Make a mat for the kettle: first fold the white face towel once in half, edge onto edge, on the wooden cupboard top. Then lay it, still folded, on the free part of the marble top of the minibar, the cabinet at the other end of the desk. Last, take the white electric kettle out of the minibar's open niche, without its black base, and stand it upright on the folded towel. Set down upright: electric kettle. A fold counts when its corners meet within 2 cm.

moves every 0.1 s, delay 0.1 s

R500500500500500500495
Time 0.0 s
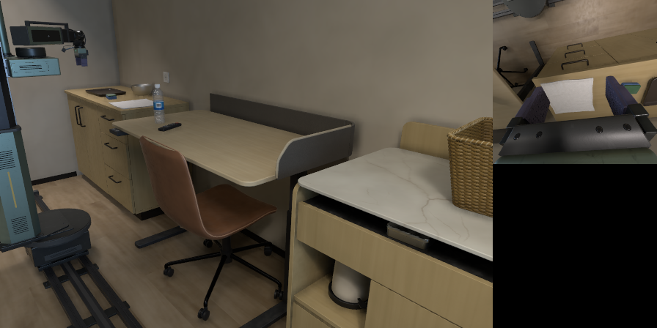C519 R220550901500600500435500576094e218501876

R503500504
R507500511500500500484
R513500522
R519500533500501500482
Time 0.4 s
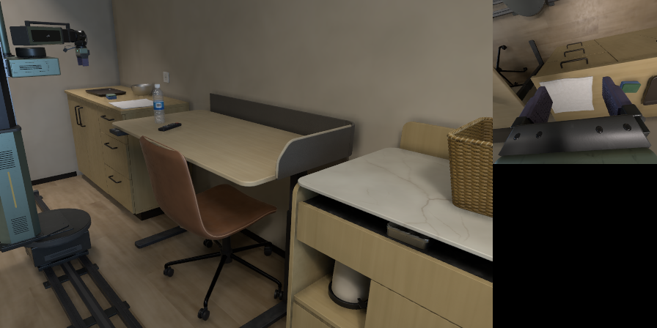C519 R222550905500600500435500576078e220501879

R524500540
R526500543500501500488
R526500543
R527500543501501499491
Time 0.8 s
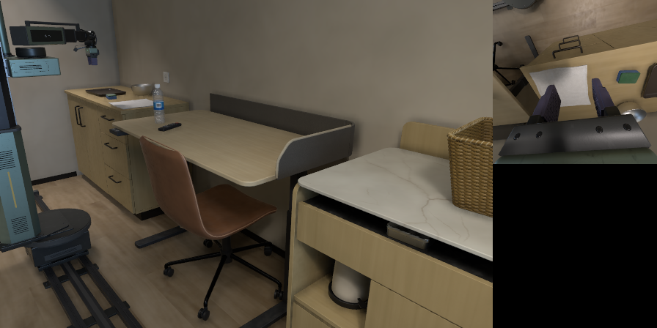C519 R234550925500600499436500577054e231501900

R525500541
R522500536500501500497
R517500528
R511500519
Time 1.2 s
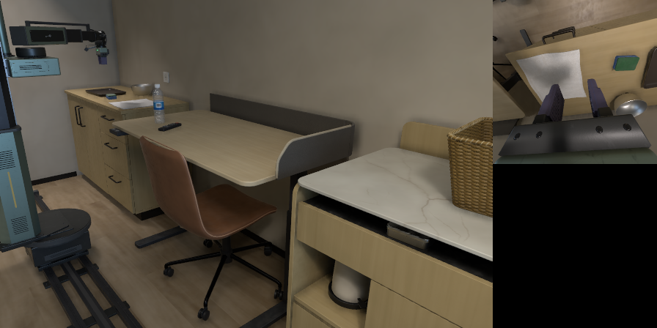C519 R244550941500600499437500578042e240501916

R506500509
R502500503
hold
hold
hold
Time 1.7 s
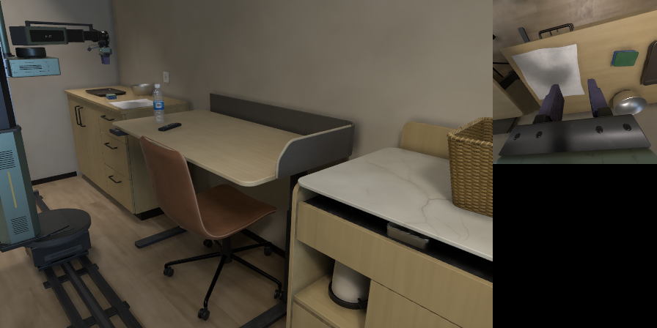C519 R246550943500600500437500578042e241501919

R500501500
R500505500e500505499
R500509500e500509499
R500514500e500514499
R500518500e500518499
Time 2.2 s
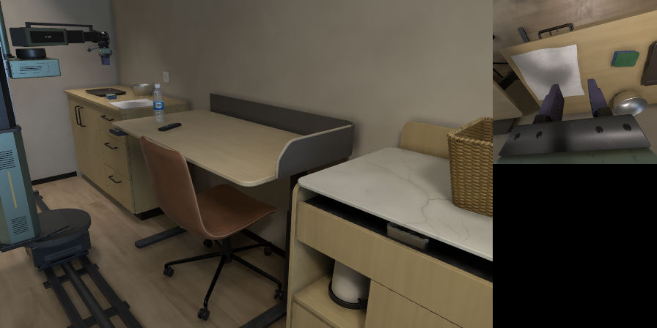C519 R246552943500600500437500578042e241503919

R500522500e500520500
R500526500e500521500
R500528500e500522500
R500528500e500521500
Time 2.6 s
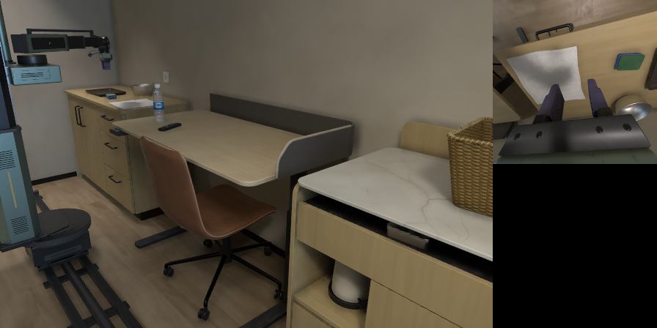C519 R246562943500600500437500578042e241515919

R500529500e500521500
R500528500e500521500
R500528500e500521500
R500528500e500521500
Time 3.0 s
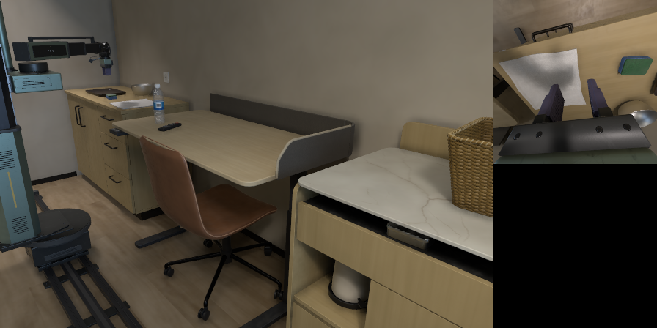C519 R246571943500600500437500578042e241522919

R500527500e500521500
R500527500e500521500
R500529500e500521500
R500529500e500521500
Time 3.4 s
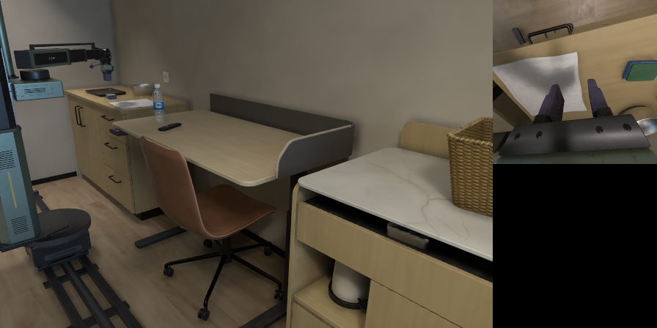C519 R246581943500600500437500578042e241532919

R500529500e500521500
R500528500e500521500
R500529500e500521500
R500528500e500521500
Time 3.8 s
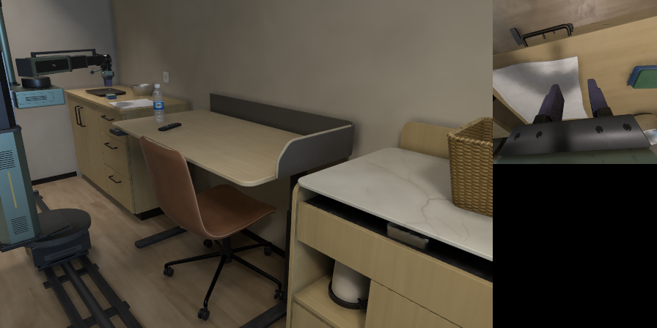C519 R246591943500600500437500578042e241542919

R500528500e500521500
R500528500e500521500
R500528500e500521500
R500528500e500521500
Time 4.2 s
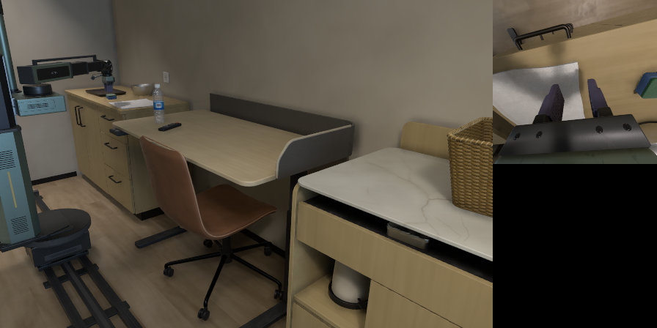C519 R246602943500600500437500578042e241555919

R500527500e500521500
R500525500e500521500
R500520500e500520500
R500514500e500514500
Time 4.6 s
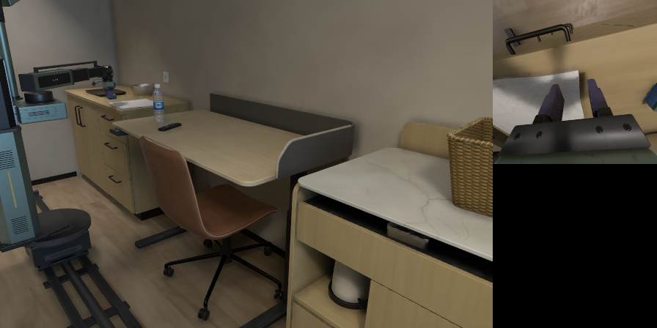C519 R246611943500600500437500578042e241562919

R500507500e500507500
hold
hold
hold
R500503500e500503500
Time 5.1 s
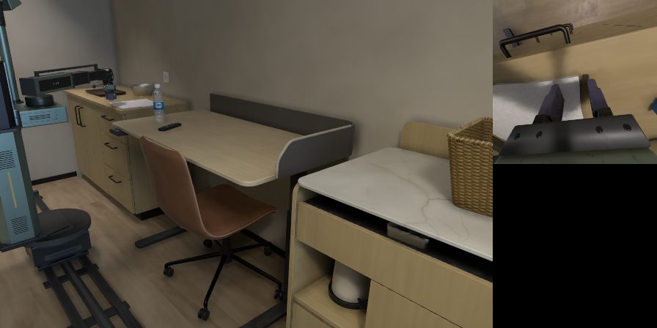C519 R246615943500600500437500578042e241566919

R500510500e500510500
R500515500e500515500
R500513500e500513500
R500506500
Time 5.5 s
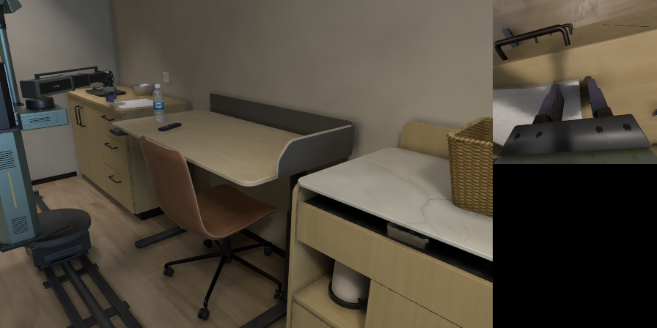C519 R246619943500600500437500578042e241570919

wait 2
R500500500
R500501500
R500502500
hold
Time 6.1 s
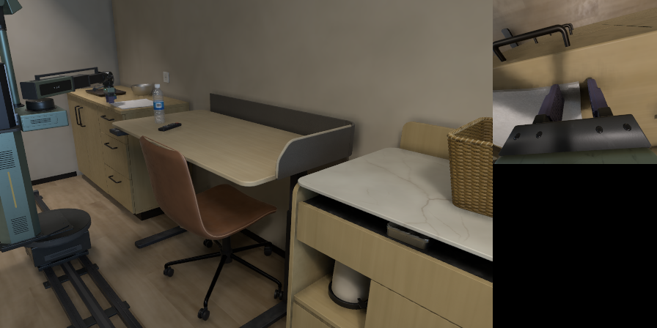C519 R246620943500600500437500578042e241572919

hold
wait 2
R500501500
hold
R500501500
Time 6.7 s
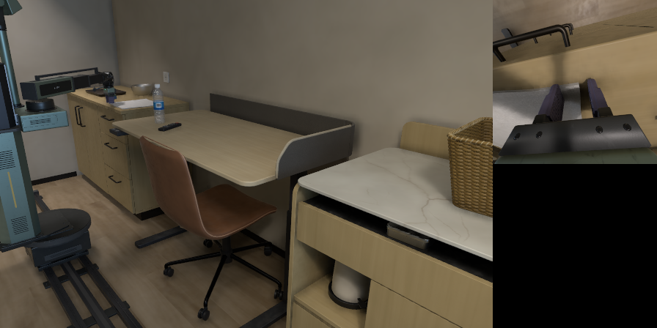C519 R246621943500600500437500578042e241572919

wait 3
R500501500
R500502500
hold
hold
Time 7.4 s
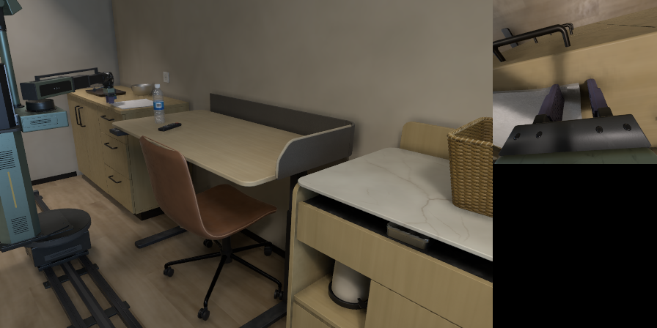C519 R246621943501600500437501578041e241572919

R501501500501500501487
R501501499501500501477
R502501497
R504501496500500501468
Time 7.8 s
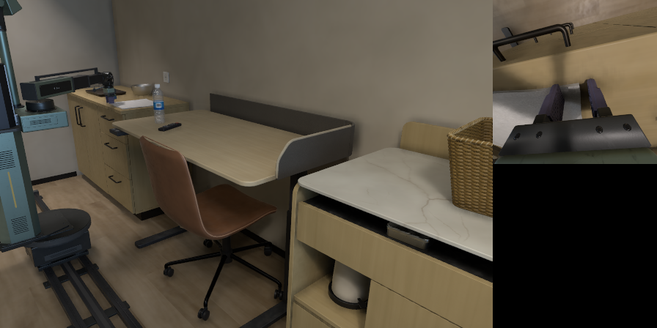C519 R246621943501600500437501578041e241573919

R505501495
R503501497501500501470
R502501498
R502501499
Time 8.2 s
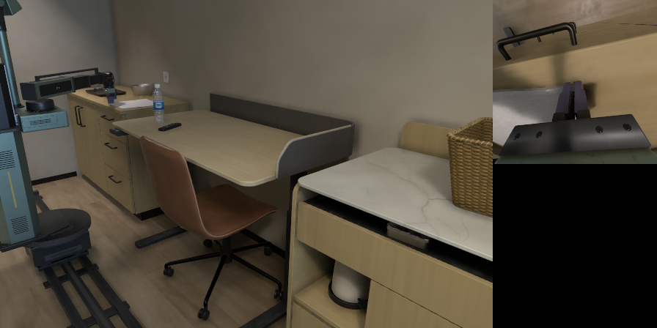C519 R248621940501600499437501578004e242573917

R502501498
R502501497
hold
hold
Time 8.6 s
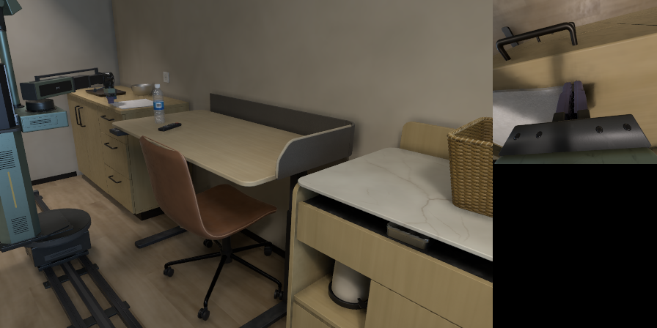C519 R248621940501600501437500578004e243573915

R502501499
hold
R502501499500501501500
R502501498503501503500
R503500497507500506500
R504498496513500511500
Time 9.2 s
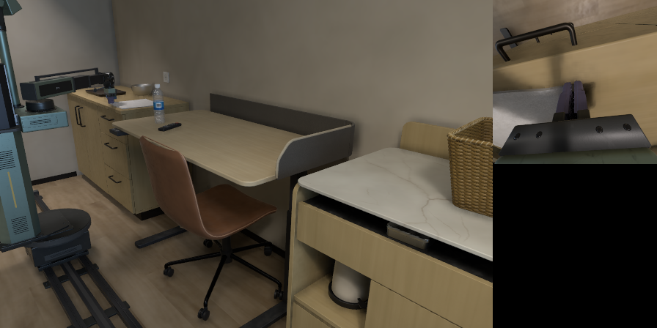C519 R248621940499600503437497578004e244573914

R505494495518500515500
R506489493521500517500
R507482490522500518500
R513478484521500517500
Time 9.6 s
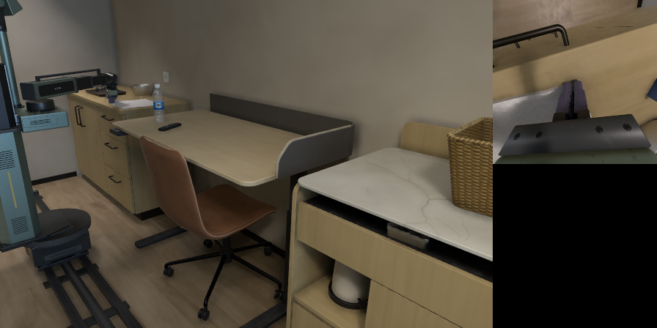C519 R250619937479594526441466573004e253573901

R518476478520500516500
R520473473520501516500
R522470471520501516500
R523471471517500514500
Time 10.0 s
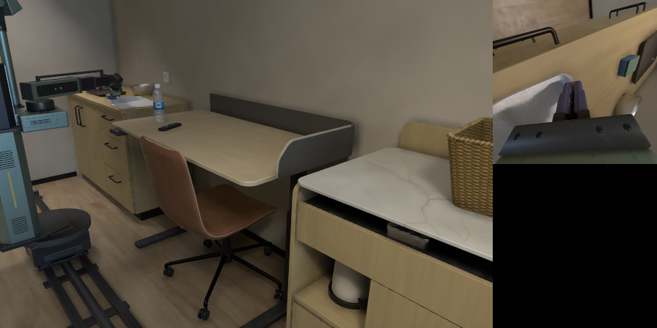C519 R258607927456571555456429556004e270573875

R524476470514500512500
R525489467506500505500
R527503465498500498500
R527513465492500494500
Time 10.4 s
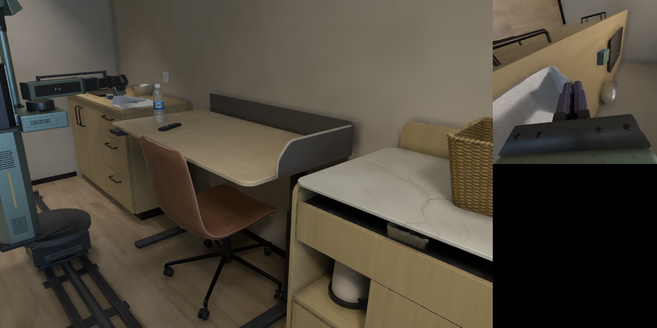C519 R269600913449557565465418545004e280572860

R526520465488500492500
R523523469486500489500
R520523474485499488500
R514519482487499490500
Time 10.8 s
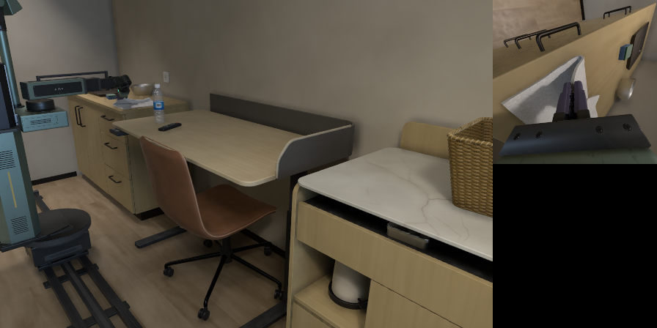C519 R279607900456571555456429556004e284572854

R509513489491500493500
R504507494
R501502498498500499500
hold
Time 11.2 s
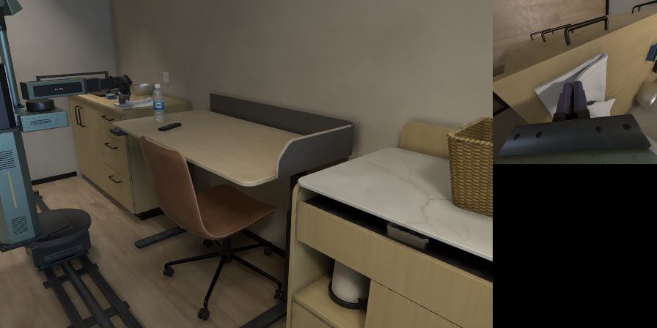C519 R283612895464581545449442564004e285573854

hold
hold
R503503496497500498500
R506506493495500495500
R508508490493500493500
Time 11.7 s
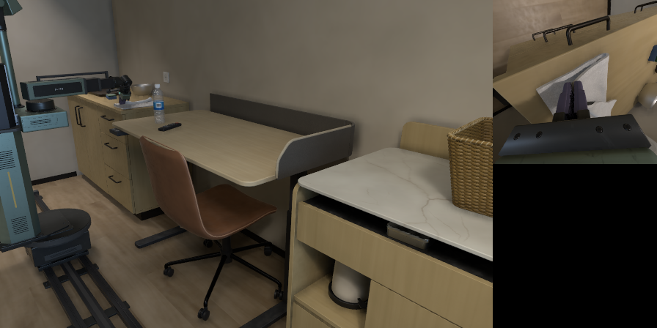C519 R284613894464583543449444565004e285573854

R509509488491500493500
R508507490492500494500
R506505493495500496524
hold
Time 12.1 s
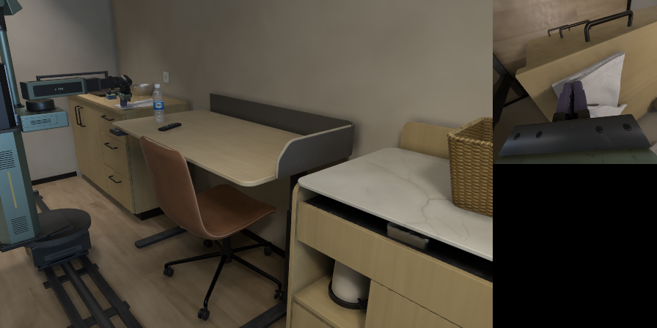C519 R287616889472590534444456570004e285572854

R501501499
hold
hold
hold
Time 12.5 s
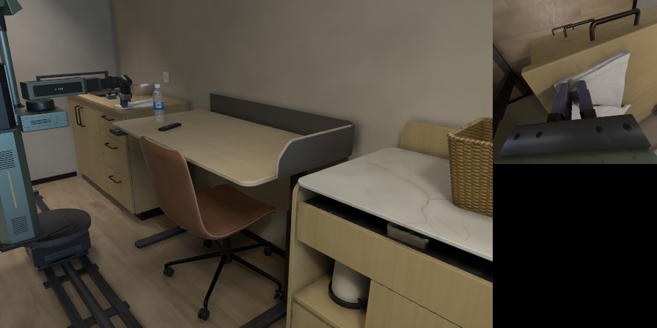C519 R288617888474591533443458571022e285572854

hold
hold
R500498500
R500492500e500492500
R500483500e500484500
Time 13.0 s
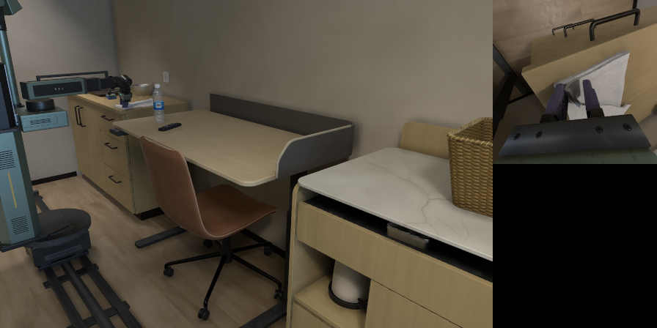C519 R288616888474591533443458571028e285572854

R500476500e501479499
R500475500e501478499
R500477500e500478500
R500482500e500482501
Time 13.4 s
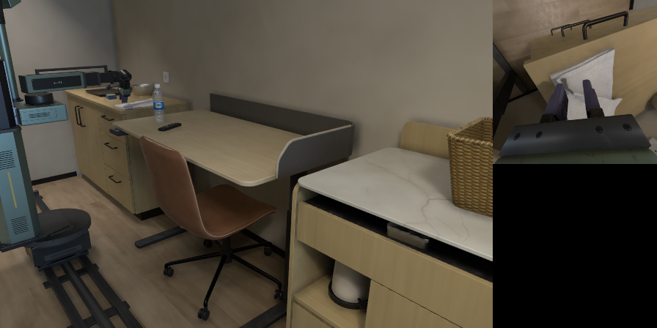C519 R288605888474591533443458571028e285561854

Re500491501
R500499500
hold
hold
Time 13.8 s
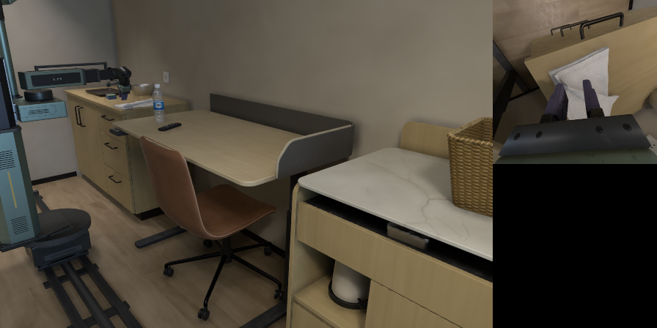C519 R288603888474591533443458571028e285559854

hold
R501501509499499499500
R502502520497498497503
R504504534495497495500
R505505545494496494506
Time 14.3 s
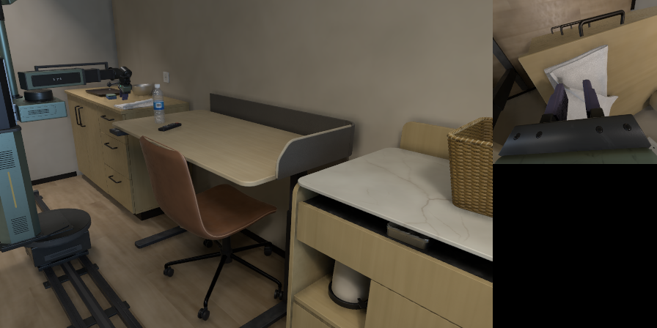C519 R289604893475592530441461571028e285559859

R505506552493495493500
R506505554493495493500
R506504555493496493500
R506504555493496492505
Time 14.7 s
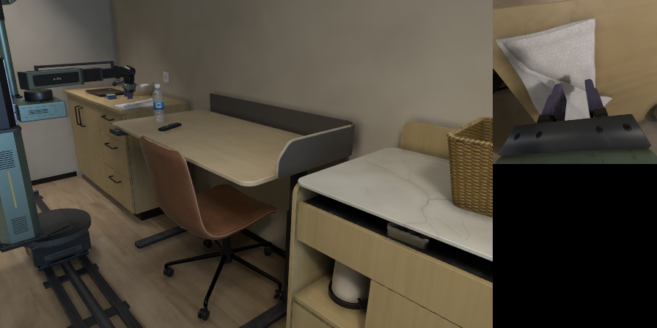C519 R291606915483597519433475570034e286559884

R505503554493495492500
R505502553493495493500
R505502549494496494500
R505501543495496494503
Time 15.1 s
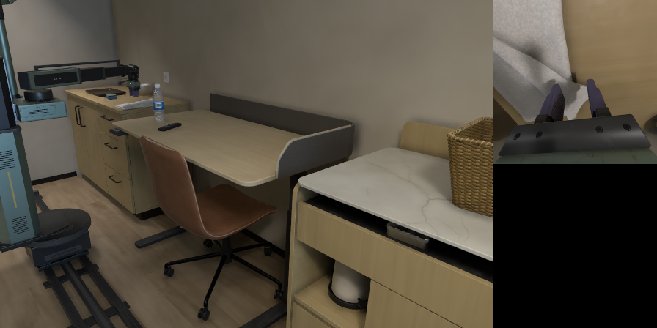C519 R294607939493600506426491567039e285559913

R503500531497497495500
R502500519498499497500
R501499508
hold
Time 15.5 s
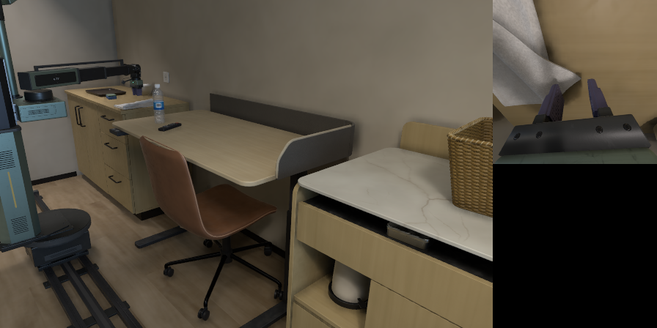C519 R295608954500600500423500564042e285559931

hold
hold
R501500501
R501500503
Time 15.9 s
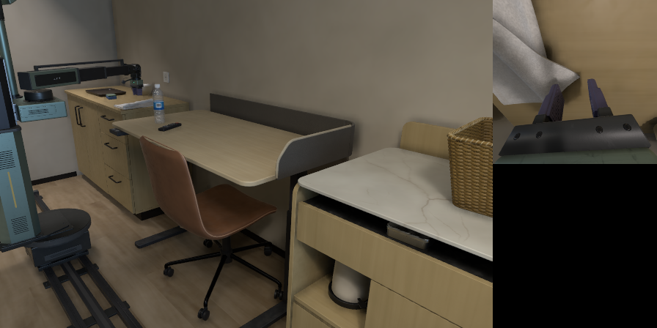C519 R295607954500600500423500564042e285559931

R502500504500499500500
R502500505
R502500504
hold
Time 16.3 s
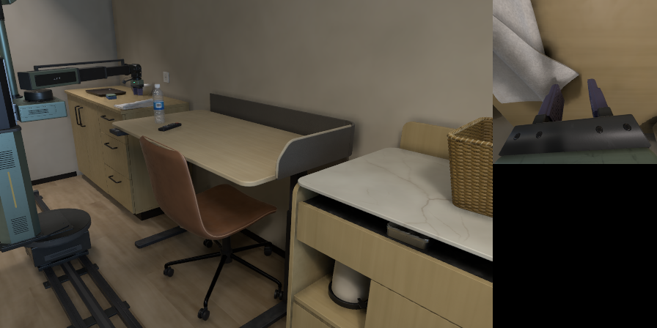C519 R296607956500600500423500564042e286559933

R500500501
hold
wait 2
R500503500
R500509500e501509500
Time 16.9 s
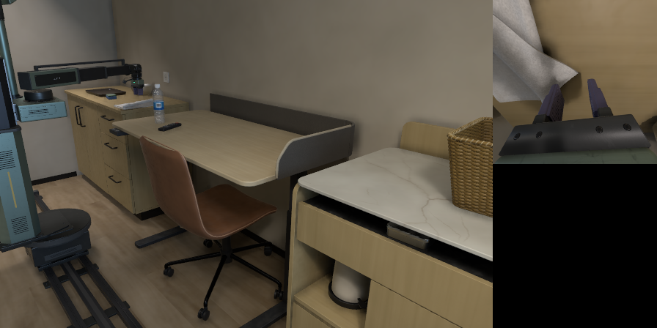C519 R296608956500600500423500564042e286559933

R500517500e501516500
R500523500e501521500
R500526500e501522500
R500524500e501522500
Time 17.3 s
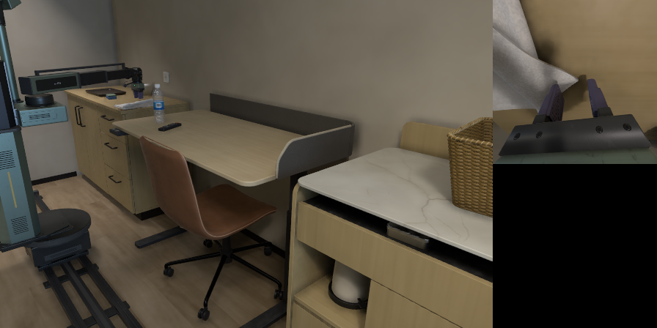C519 R296615956500600500423500564042e286565933

R500518500e501518500
R500509500e501509500
hold
hold
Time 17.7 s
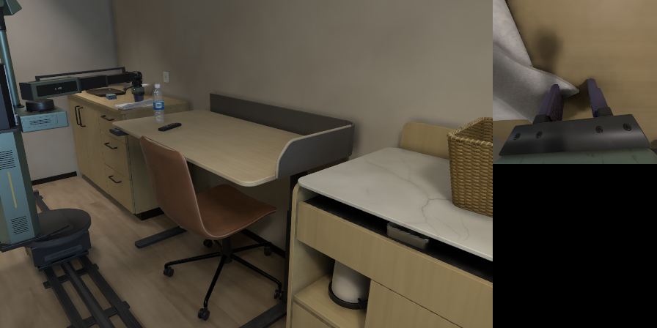C519 R296621956501600500423501563042e286573933

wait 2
R501501500501500501487
R502501500501500501477
R504501498
R505501497500500501468
R506501497
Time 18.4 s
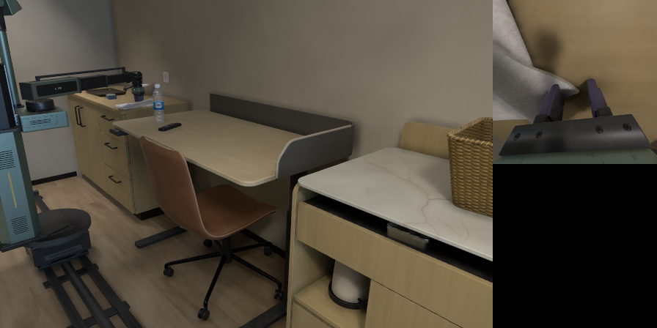C519 R297621955501600500423501563040e286572933

R504501498501500501490
R503501498501500501494
R504501498501500501495
R504501497500500501495
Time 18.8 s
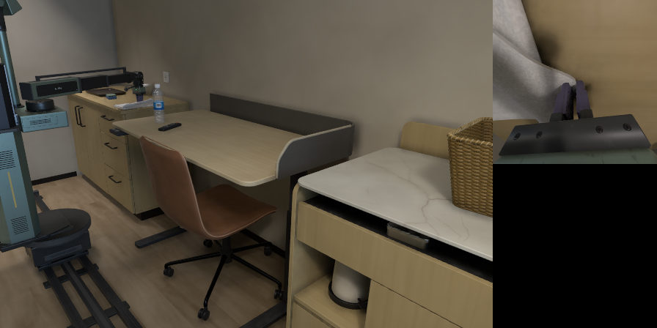C519 R299621954500600500423500563014e288572931

R505501497500501500492
R504501499500501500493
R500502501501500501495
hold
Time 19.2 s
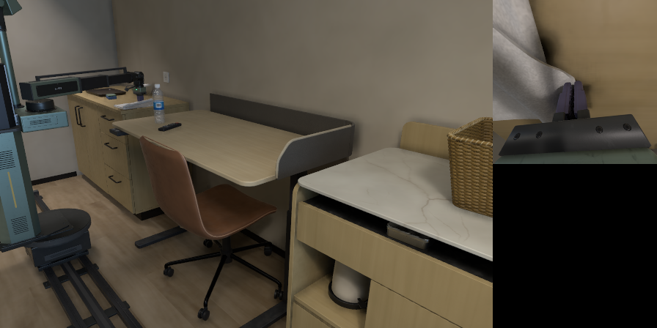C519 R300621953500600500423501564005e289573930

R501501501500500500500
hold
hold
hold
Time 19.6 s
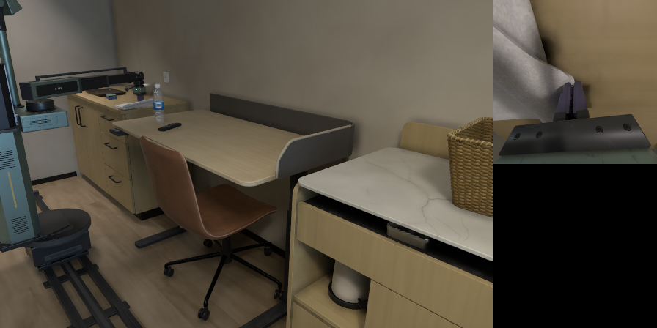C519 R300621953500600500423501564002e289572930

R501501501504500503500
R502501500509500507500
R504498499514500512500
R506494498519500516500
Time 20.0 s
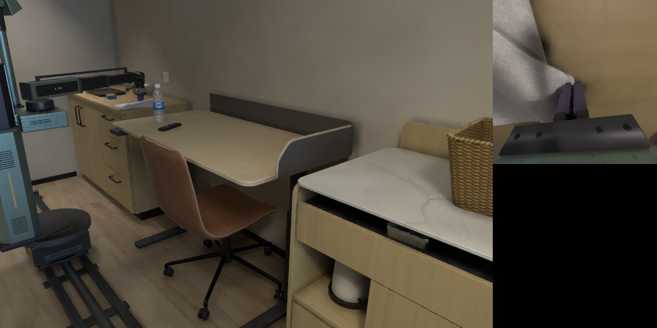C519 R300621952493599508423490563002e291573928

R509488496523499517500
R512482494524497516500
R518478490525493513500
R525476486526490510500
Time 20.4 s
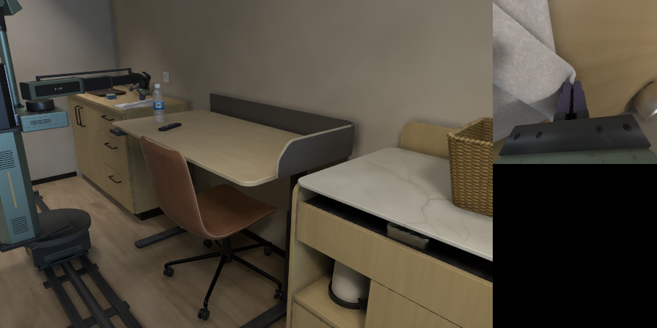C519 R305615950470587538428453550002e304573913

R528474484525488508500
R530477483522486504500
R534489480515485496500
R537502478507485488500
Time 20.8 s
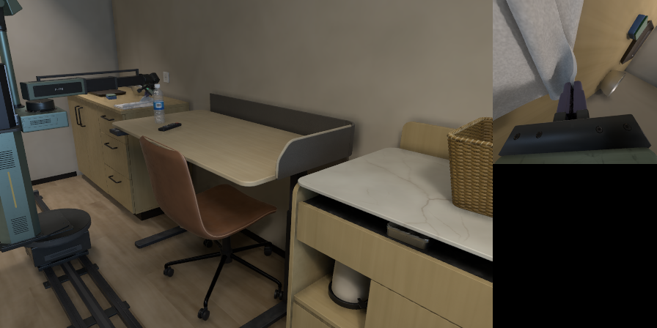C519 R317606943454568557425436517002e321573897

R535512480500487484500
R530516483495489483500
R522514488494493486500
R514510492495496491500
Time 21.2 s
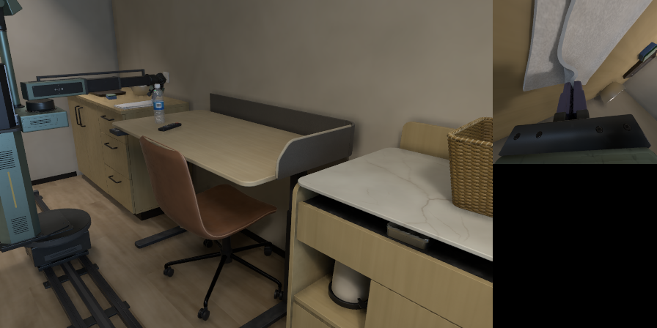C519 R331610935460578549411454501002e333573893

R507505496497498495500
hold
hold
hold
hold
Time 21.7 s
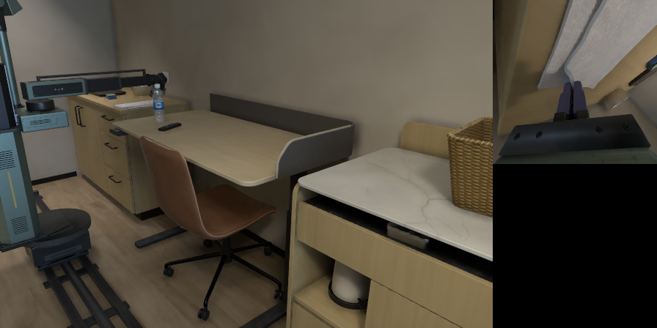C519 R334612933464581545409459501002e334573893

R503503499497500498500
R508506499495500496500
R511508498493500494500
R513509497491500493500
